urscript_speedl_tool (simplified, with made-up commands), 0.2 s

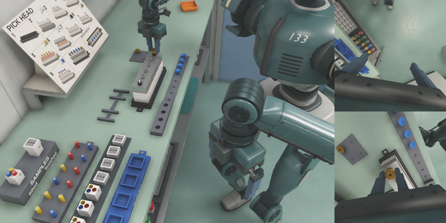R -95 703 1083, 0 100 0, 83 0 -56, 26. L 108 557 368, 0 100 0, 51 0 -86, 110. Base. Camera 822, -4 70 71, 100 6 0

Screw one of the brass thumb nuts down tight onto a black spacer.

right: speedl(in_tool([0.000, 0.000, 0.000, 0.01, 0.01, 0.01]), a=5)
right: rq_move(221)
left: speedl(in_tool([0.000, 0.000, 0.000, 0.00, 0.00, 0.00]), a=5)
left: rq_move(0)
set_base([0.000, 0.000, 0.00])
